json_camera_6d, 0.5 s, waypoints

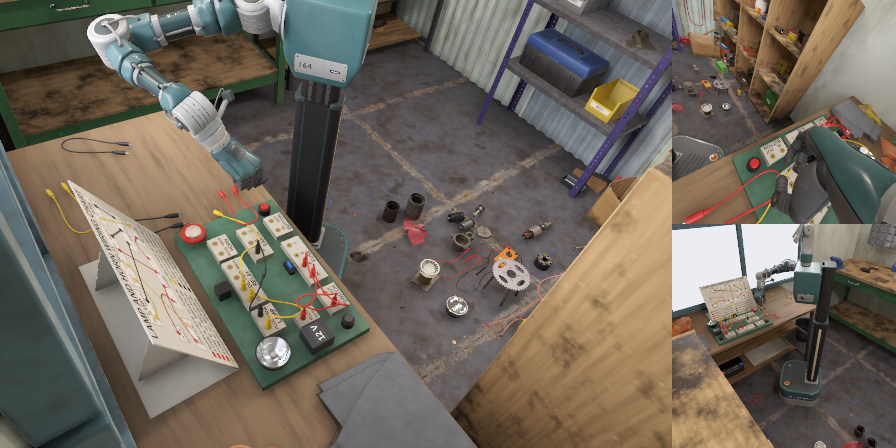R -218 -104 1212, -10 51 85, 91 40 -13, 9, tips 17 30 106, 18 65 108, 6 43 74, -10 40 66, -21 39 59. Base. Camera 1791, 14 -66 -74
{"arm": {"position": [-0.218, -0.104, 1.212], "rotation": [0.407, -0.761, 0.505, 0.908, 0.399, -0.130], "gripper": 0.009, "thumb": [0.017, 0.030, 0.106], "index": [0.018, 0.065, 0.108], "middle": [0.006, 0.043, 0.074], "ring": [-0.010, 0.040, 0.066], "little": [-0.021, 0.039, 0.059]}, "base": [0.000, 0.000, 0.000]}

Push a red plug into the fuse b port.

{"arm": {"position": [-0.264, -0.146, 1.320], "rotation": [0.037, -0.965, 0.260, 0.989, 0.073, 0.132], "gripper": 0.009, "thumb": [0.017, 0.030, 0.107], "index": [0.017, 0.064, 0.108], "middle": [0.006, 0.044, 0.074], "ring": [-0.010, 0.040, 0.065], "little": [-0.021, 0.039, 0.059]}, "base": [0.000, 0.000, 0.000]}
